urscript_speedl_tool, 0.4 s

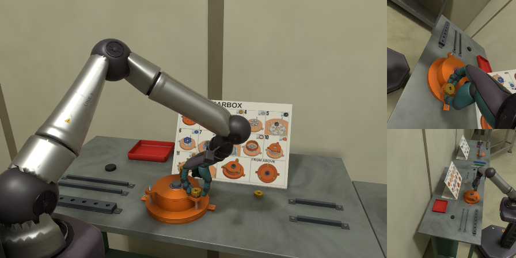R 2 496 771, 1 100 1, -87 1 50, 31, tips 15 24 124, 24 70 126, 7 70 125, -9 40 63, -22 40 58. Base. Camera 586, -1 36 93, 100 1 0

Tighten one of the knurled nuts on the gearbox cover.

speedl(in_tool([0.000, 0.000, -0.001, -0.01, 0.00, -1.67]), a=5)
rq_move(198)
set_thumb([0.001, 0.010, 0.000])
set_index([-0.001, -0.017, -0.003])
set_middle([0.000, -0.013, 0.000])
set_ring([0.000, 0.000, 0.003])
set_little([0.002, -0.003, 0.002])
set_base([0.000, 0.000, 0.000])
